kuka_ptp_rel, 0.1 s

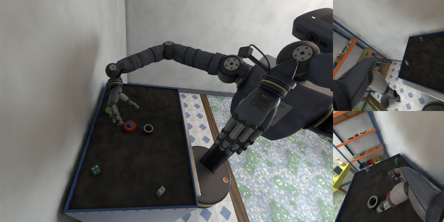R joints 52 80 -62 70 153 -69 -25, 491 -440 99, -18 81 -56, 98 22 0, 96, tips 15 -12 123, 21 105 124, 4 105 126, -13 101 123, -28 99 105. L joints 136 8 -96 100 -82 84 -89, 436 -72 319, 0 0 -100, -100 0 0, 96, tips 15 12 123, 21 -106 124, 4 -106 125, -13 -107 122, -28 -104 102. Torso joints 756. Camera 766 -86 632, -58 -35 -73, -66 74 17

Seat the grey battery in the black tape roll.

R: PTP_REL {A1 0.09, A2 0.00, A3 0.03, A4 -0.02, A5 -0.07, A6 -0.06, A7 0.10}
R: GRIP(82.8)
R: SET_thumb({thumb_x 0.0, thumb_y 8.9, thumb_z 0.0})
R: SET_index({index_x 0.4, index_y -8.5, index_z -0.1})
R: SET_middle({middle_x -0.2, middle_y -1.9, middle_z -1.0})
R: SET_ring({ring_x 0.2, ring_y -6.6, ring_z -0.4})
R: SET_little({little_x 0.6, little_y 1.9, little_z 0.0})
